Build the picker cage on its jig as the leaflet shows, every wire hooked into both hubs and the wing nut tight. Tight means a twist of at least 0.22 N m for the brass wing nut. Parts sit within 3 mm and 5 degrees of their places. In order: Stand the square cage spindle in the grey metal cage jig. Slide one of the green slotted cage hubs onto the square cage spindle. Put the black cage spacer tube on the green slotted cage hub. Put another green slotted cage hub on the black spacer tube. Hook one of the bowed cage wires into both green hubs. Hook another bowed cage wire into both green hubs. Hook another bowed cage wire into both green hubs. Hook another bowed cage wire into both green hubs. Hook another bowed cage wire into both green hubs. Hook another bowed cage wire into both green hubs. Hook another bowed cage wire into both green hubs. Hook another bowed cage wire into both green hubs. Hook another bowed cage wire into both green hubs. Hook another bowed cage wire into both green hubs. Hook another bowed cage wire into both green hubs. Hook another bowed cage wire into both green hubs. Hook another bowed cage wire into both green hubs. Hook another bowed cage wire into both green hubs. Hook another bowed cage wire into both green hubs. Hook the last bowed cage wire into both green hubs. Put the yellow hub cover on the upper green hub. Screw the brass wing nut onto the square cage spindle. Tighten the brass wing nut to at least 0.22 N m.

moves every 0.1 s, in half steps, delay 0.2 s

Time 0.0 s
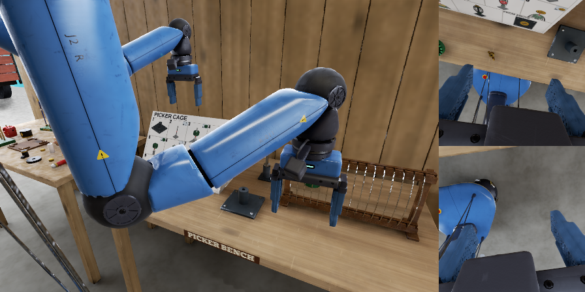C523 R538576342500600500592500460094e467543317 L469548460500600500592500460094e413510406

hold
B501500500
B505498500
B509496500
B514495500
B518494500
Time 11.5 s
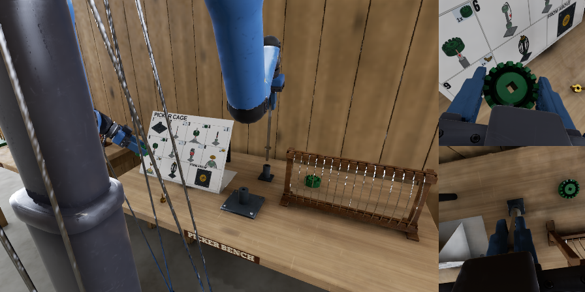C523 R549559482514595528590500456011e517534396 L421600481571568520528499404063e407543397

R476488458 L588478479
R465496443 L586482468503498499500
R458500434 L583486460501496498500
R455500430 L582490455501496498500
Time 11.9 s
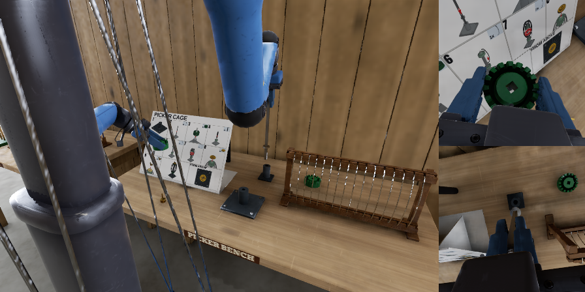C523 R545556476514595528590500456011e515536393 L441594479571567520528500404063e406542390

R454502428 L581494448501496498500
R455502430 L579496443
R455502430 L573500436
R455500428 L565502429
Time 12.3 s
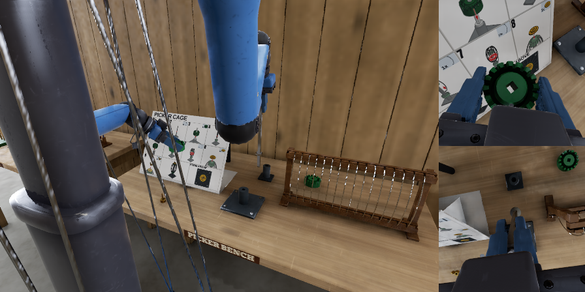C523 R535556460514595528590500455011e509540379 L459592469571567523531500405063e400540380

R457500431 L559504427500498500500
R460502434 L553506431
R466508445 L543506442
R473512459 L534506453
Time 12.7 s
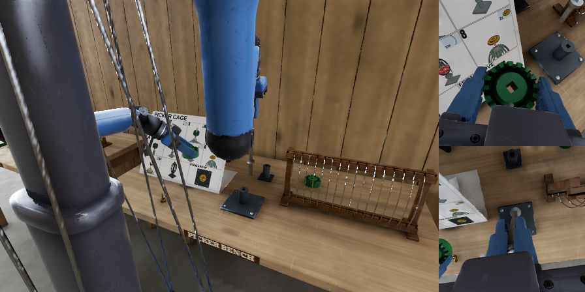C523 R526557444514595528590500456011e504543363 L474593453570567523532500405063e387537377

R481512473 L524504467
R486510481 L514502480
R494506489 L506502490
L501500496501502498500
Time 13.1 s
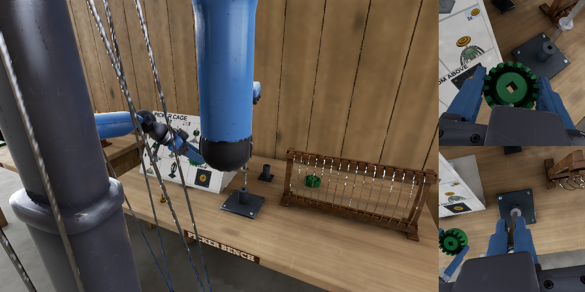C523 R520559436514595528590500456011e502542352 L481594444570567523532500405063e379537381

hold
L500500500500500500500
L500500500
hold
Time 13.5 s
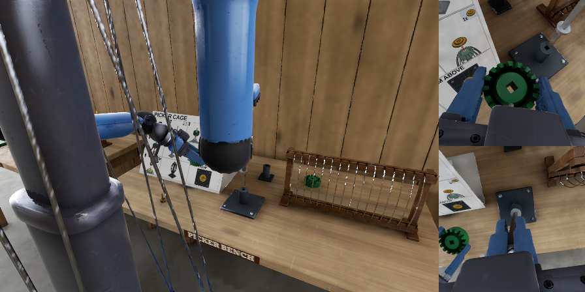C523 R520560435514595528590500456011e502542349 L481594443571567523531500405063e378536382

hold
R498504499
R498508499
R498510499
R500510500
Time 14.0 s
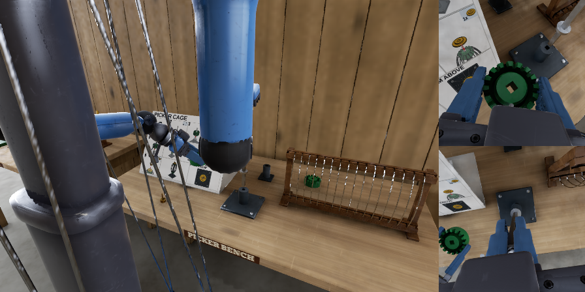C523 R520560435514595528590500456011e502542349 L481594444571567523531500405063e378536382

R500510500502502501500
R500508500
R500504500500500500500
hold
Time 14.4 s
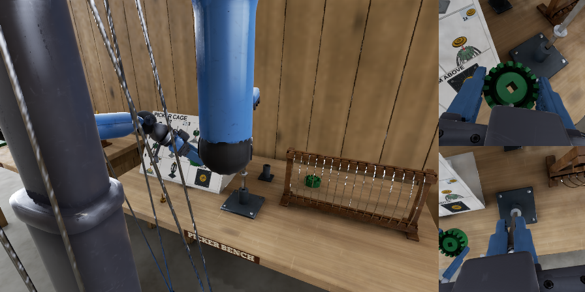C523 R520563435514595528589500455011e502542348 L481594444571567523531500405063e378536382

hold
R501498498
hold
R501498498
R501498498
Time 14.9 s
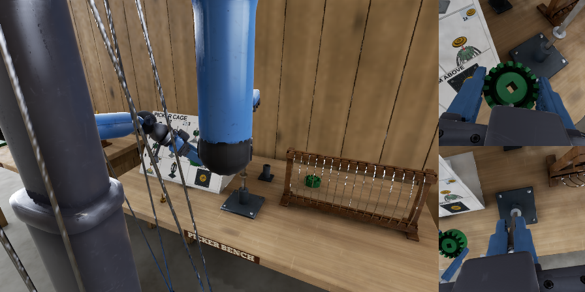C523 R520564435514595528589500455011e502542347 L481594444571567523531500405063e378536382

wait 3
R500500500
R500502500
R498502499
R500502500
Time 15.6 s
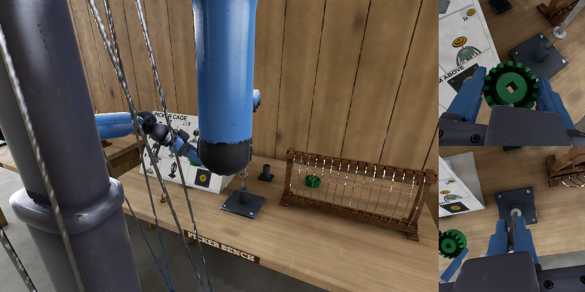C523 R520564435514595528589500455011e502542347 L481594443571567523531500405063e378536382

R500502500
R500502500
hold
hold
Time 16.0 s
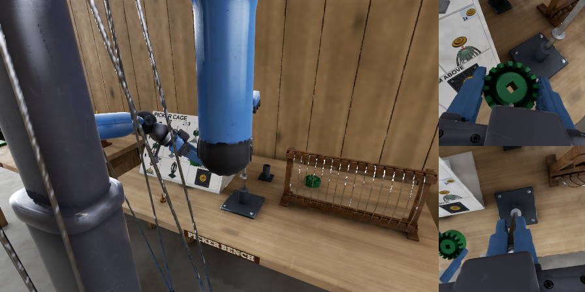C523 R520565435514595528589500455011e502542347 L481594443571567523531500405063e378536382

hold
R498508499
R498516499
R501518498
R499518497
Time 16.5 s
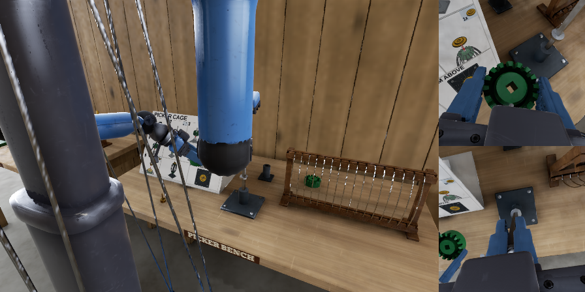C523 R520566435514595528589500455011e502542346 L481594444571567523531500405063e378536382

R499518497
R499518497
R498520499
R498520499
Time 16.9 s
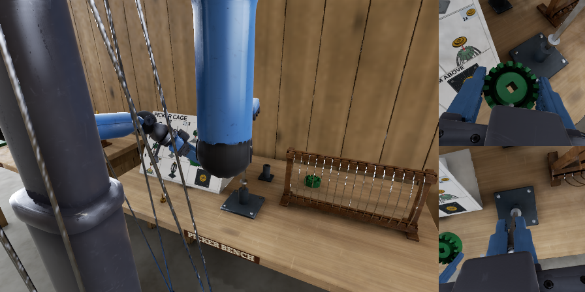C523 R520571435514595528589500455011e501541344 L481594443571567523531500405063e378536382

R500516500
R500512500
R500510500
R500506500
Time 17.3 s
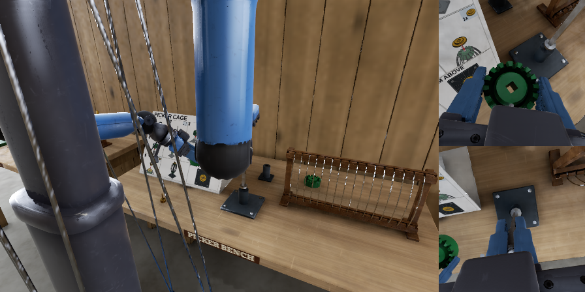C523 R520575435514595528589500455011e501541342 L481594443571567523531500405063e378536382

R500504500
R500504500
R500504500
R499506497
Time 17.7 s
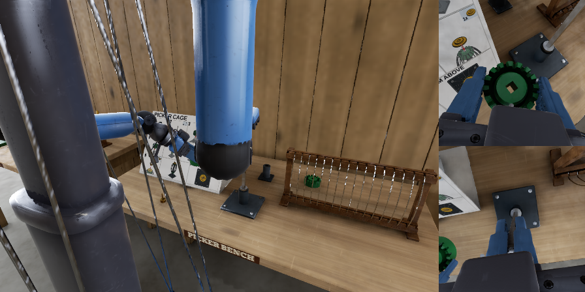C523 R520578435514595528589500455011e501541342 L481594443571567523531500405063e378536382

hold
hold
R500506500
hold
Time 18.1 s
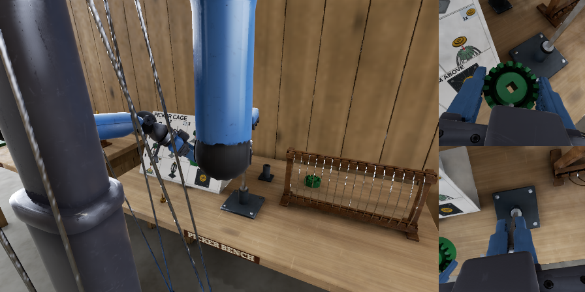C523 R520578435514595528589500455010e501541342 L481594443571567523531500405063e378536382

R500508500500500500530
R501506498
R501504498
hold
R502500501
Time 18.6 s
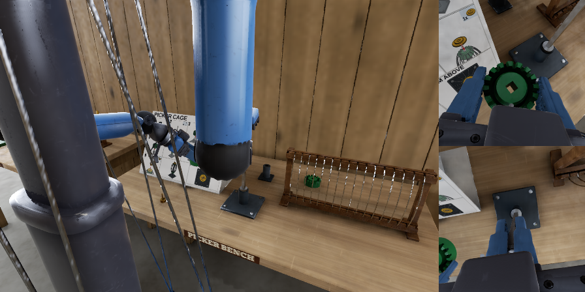C523 R520578435514595529589500455010e501541342 L481594443571567523531500405063e378536382

R500494500
R499490497
R497480497
R497466497
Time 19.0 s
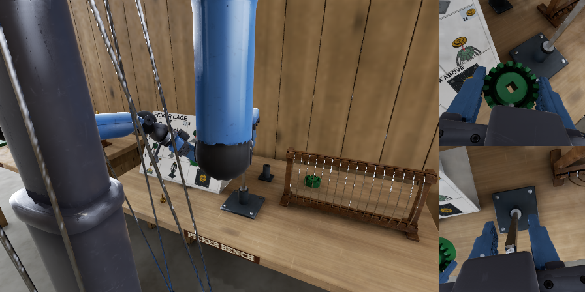C523 R520578435514595528589500455040e501541342 L481594444571567523531500405063e378537382

R498456495
R499452493
R499448493
R500446494 L500498500
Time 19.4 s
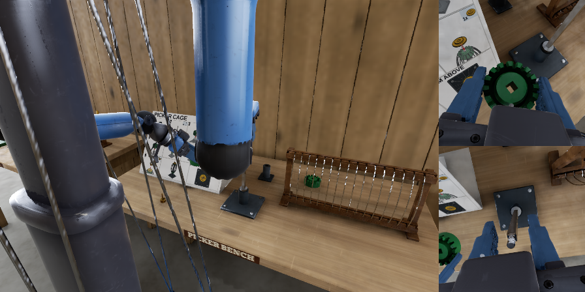C523 R519571434514595528589500455040e501541343 L481594443571567523531500405063e378536382

R513446499500504500500 L501490498
R532448511500508500500 L503480497
R556464527501514498500 L508468497
R575482539501518498500 L512452496
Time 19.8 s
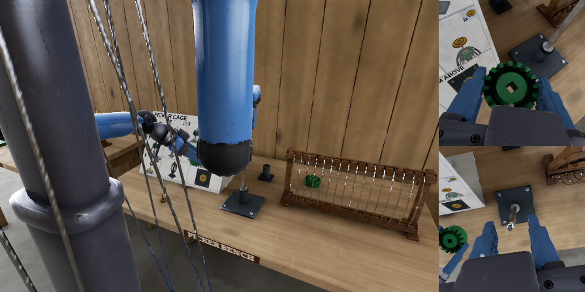C523 R521559433514595529589501454040e502542347 L481593443571567523531500405063e378536382

R586490543501520498500 L517438494
R590490545501522496500 L520426493
R591490543503526497500 L523420492
R587490541503530497500 L525420491
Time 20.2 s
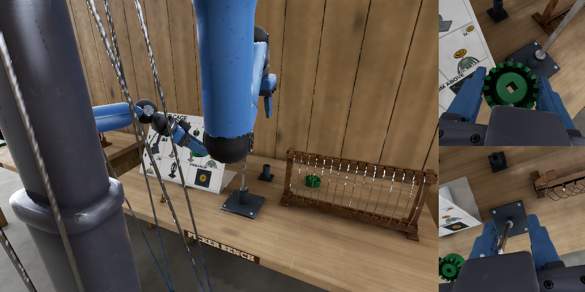C523 R536553441518594527582500443040e504543362 L484583442571567523531500405063e377536383

R583492540501532498500 L529424488
R578494538501534498500 L533428487
R565496532501536498500 L543436489
R552498527501536498500 L555446487
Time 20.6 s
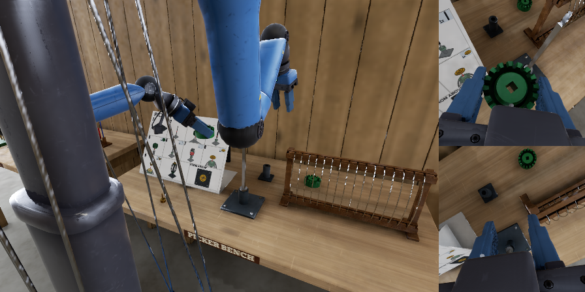C523 R555551450525594523568500427040e512541377 L489565440571567523531500405063e379538388

R543498522501536498500 L562460484
R540498518500536500500 L567472484
R538498517500536500500 L567482484
R540498518500536500500 L566486486
